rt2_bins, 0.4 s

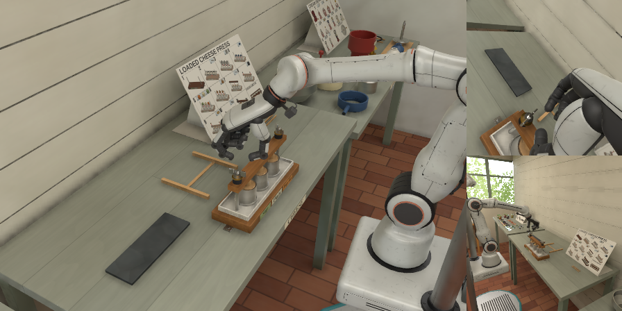R 513 58 1035, 0 2 -100, 94 34 1, 21, tips 24 36 154, 24 96 156, 9 62 105, -14 57 94, -30 56 84. Camera 95 1032 1772, 34 -75 -56, -91 -41 0

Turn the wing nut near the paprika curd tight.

0 122 62 148 127 127 120 215 128 128 128 128 128 128 128 128 128 128 128 128 128 128 128
